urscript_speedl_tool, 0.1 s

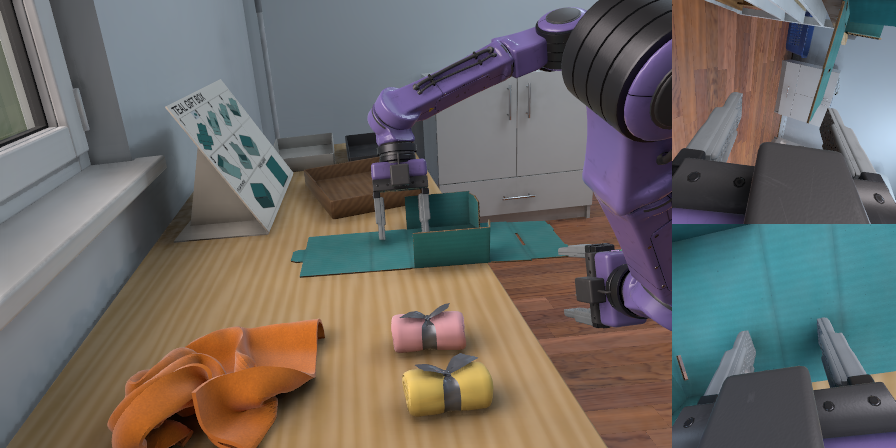R 80 373 917, -2 93 -38, -100 0 4, 65. L 312 412 748, -18 36 92, 1 -93 37, 81. Base. Camera 1172, -4 35 93, 99 11 0

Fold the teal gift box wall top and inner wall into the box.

speedl(in_tool([0.000, 0.000, 0.000, 0.00, 0.00, 0.00]), a=5) # right
rq_move(79) # right
speedl(in_tool([-0.073, -0.058, 0.047, -0.63, 0.19, -0.16]), a=5) # left
rq_move(35) # left
set_base([0.000, 0.000, 0.00])
